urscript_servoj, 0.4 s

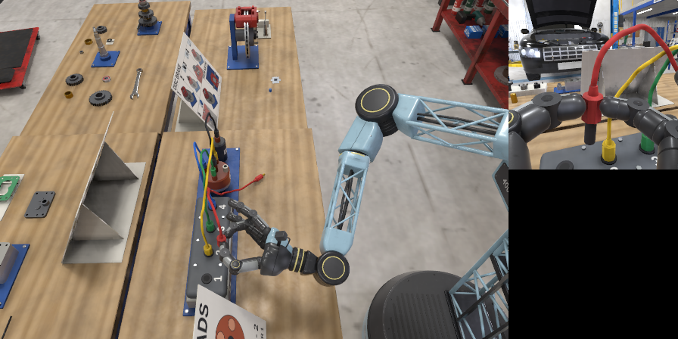R joints 44 103 63 112 -31 -89 24, 854 49 1090, 97 -19 13, -18 -98 -9, 13, tips 0 -20 159, 30 95 176, 0 17 160, -30 94 176. Torso joints 710. Camera 721 516 1928, 6 -64 -77, -100 -6 -3
servoj([0.7607, 1.8023, 1.1074, 1.9496, -0.5495, -1.5531, 0.4201])
rq_move(232)
set_thumb([0.000, -0.020, 0.159])
set_index([0.030, 0.095, 0.176])
set_middle([0.000, 0.017, 0.160])
set_ring([-0.030, 0.094, 0.176])
set_torso([0.710])

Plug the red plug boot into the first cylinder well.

servoj([0.6829, 1.8382, 1.0825, 1.8257, -0.5406, -1.5237, 0.3898])
rq_move(254)
set_thumb([0.000, -0.006, 0.149])
set_middle([0.000, -0.006, 0.146])
